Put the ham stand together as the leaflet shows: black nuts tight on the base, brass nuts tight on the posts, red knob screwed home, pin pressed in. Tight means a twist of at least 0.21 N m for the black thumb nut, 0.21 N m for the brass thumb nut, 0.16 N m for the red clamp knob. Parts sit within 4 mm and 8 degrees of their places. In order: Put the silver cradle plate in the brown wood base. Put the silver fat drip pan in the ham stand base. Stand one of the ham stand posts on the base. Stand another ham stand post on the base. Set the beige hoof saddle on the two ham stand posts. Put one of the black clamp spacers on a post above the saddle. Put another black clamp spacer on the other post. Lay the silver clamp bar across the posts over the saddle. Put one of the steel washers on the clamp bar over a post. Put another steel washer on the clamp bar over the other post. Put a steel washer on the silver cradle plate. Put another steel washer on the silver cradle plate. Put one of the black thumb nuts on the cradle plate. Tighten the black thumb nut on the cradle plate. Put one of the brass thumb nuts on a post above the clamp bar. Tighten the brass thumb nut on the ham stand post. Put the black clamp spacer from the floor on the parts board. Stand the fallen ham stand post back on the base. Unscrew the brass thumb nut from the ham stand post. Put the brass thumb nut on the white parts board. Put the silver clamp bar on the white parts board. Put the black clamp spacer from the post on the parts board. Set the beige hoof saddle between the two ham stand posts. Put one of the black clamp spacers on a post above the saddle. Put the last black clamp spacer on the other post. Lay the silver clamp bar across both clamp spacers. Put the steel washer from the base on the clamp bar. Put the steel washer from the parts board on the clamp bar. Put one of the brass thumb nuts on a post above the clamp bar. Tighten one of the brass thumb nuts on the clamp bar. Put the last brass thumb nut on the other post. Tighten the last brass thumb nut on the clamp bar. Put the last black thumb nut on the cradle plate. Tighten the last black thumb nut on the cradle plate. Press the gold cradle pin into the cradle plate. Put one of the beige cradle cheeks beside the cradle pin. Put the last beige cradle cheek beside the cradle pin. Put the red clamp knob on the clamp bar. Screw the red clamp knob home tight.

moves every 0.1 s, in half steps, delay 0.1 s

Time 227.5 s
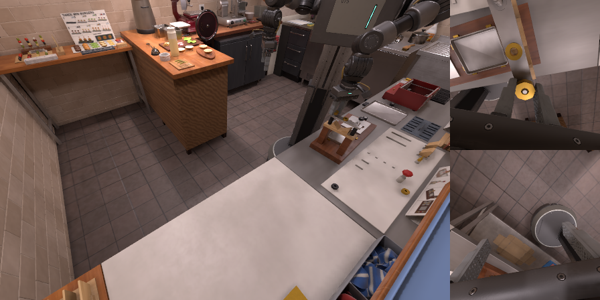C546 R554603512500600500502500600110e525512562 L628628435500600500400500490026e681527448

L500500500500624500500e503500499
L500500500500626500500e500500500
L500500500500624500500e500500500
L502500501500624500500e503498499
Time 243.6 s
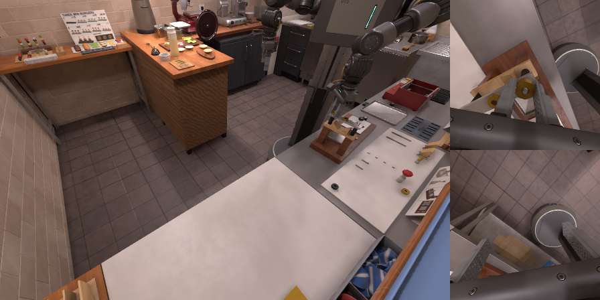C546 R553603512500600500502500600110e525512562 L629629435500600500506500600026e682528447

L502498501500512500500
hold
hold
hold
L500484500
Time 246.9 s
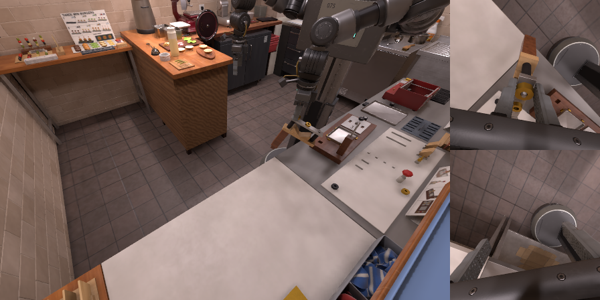C546 R516603500500600500524500597110e500512554 L572613407500600500537500593026e629517407

hold
R494502498
hold
hold
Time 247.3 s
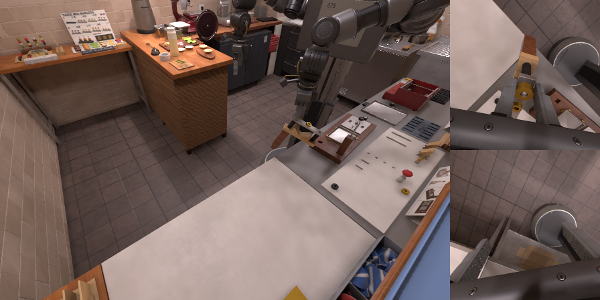C546 R516604499500600500524500597110e500512554 L572614406500600500537500593026e629517407

hold
hold
hold
B500500500
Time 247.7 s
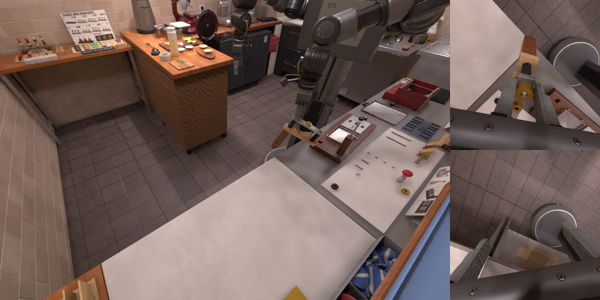C546 R517603500500600500524500597110e500512554 L572613407499600500537501593026e629517407

L500500500500500500517
L512504496500496500500
L532510491500488500500
L560524481500476500500
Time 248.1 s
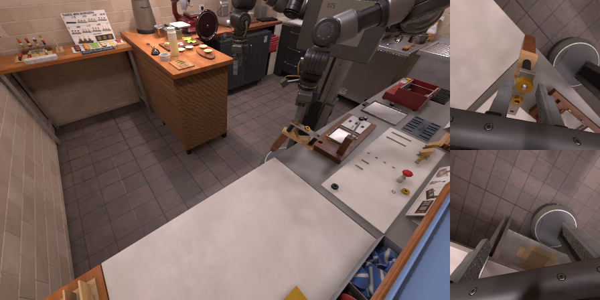C546 R516603499500600500524500597110e500512554 L573614406499600500535500594042e630517407

L585538468500464500500
L606550459500456500500
L619554452500450500500
L628558453501446498500
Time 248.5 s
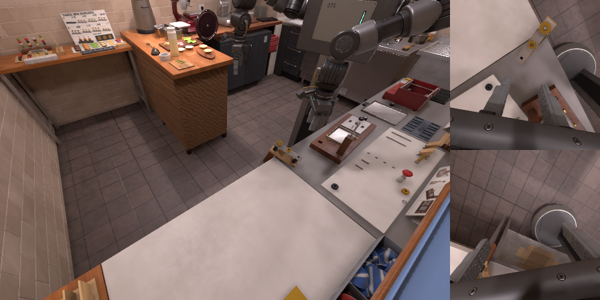C546 R517603499500600500524500597110e500512554 L590622400499600499511501599043e642521397

L628556453501446498500
L629556454500446500500e609538452
L628556453500446500500e612534460
L627558455500446500500e618548466
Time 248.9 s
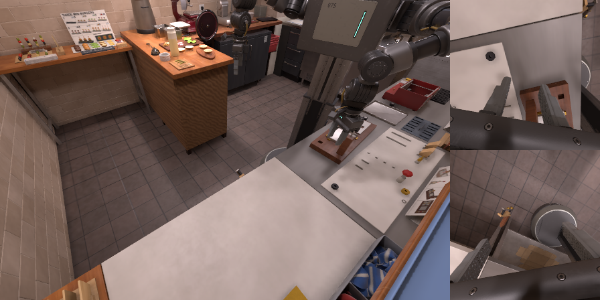C546 R517603499500600500524500597110e500512554 L615633391500600499475501597043e663529385

L625558454500446500500e624556473
L626556452500446500500e626556483
L626556450500446500500e620546493
L628558453500446500500e620554502
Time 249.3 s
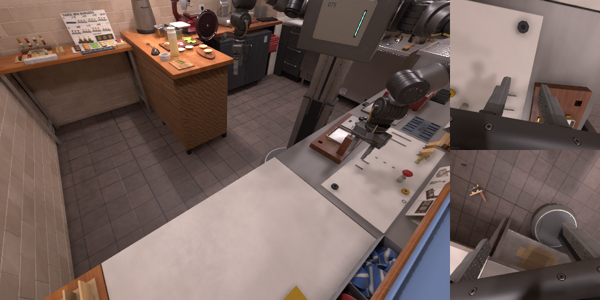C546 R517603499500600500524500597110e500512554 L639644382500600500442500581043e686538380

L628556453500446500500e619550510
L628558453500446500500
L628558453500446500500
L626556452500446500500
